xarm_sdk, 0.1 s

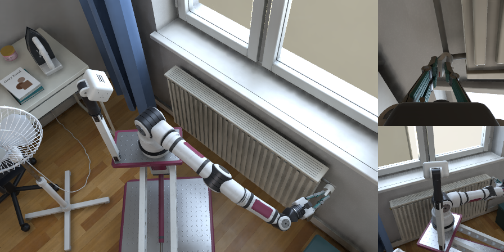R 68 -774 645, 48 -88 -8, 87 45 21, 16. Camera -540 -238 2184, 56 4 -83, -2 -100 -6
arm.set_servo_cartesian([68.1, -774.1, 645.2, 110.6, 76.9, 48.7])
arm.set_gripper_position(112)

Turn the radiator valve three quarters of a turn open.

arm.set_servo_cartesian([68.8, -775.7, 648.4, 96.3, 54.5, 32.8])
arm.set_gripper_position(66)
